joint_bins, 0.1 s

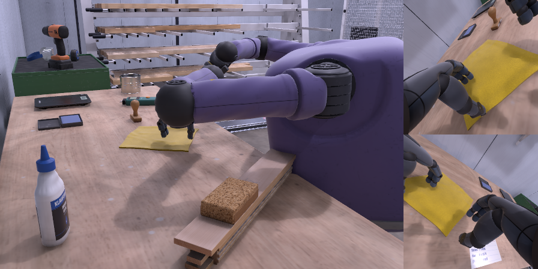R joints 104 29 -88 116 -121 74 -107, 515 -34 81, 1 9 -100, 94 33 4, 41, tips 17 13 105, 26 69 107, 7 69 107. L joints 98 38 -90 127 49 -93 97, 498 132 37, 4 -3 -100, -99 -16 -3, 62, tips 17 -2 106, 26 -79 107, 7 -79 107. Torso joints 251. Camera 45 1075 389, 35 -88 -32, -93 -37 0

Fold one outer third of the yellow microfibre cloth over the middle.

125 125 126 127 122 126 131 113 128 128 128 128 128 128 128 127 128 127 135 129 135 127 131 128 176 128 127 128 128 128 128 128 126 128 128
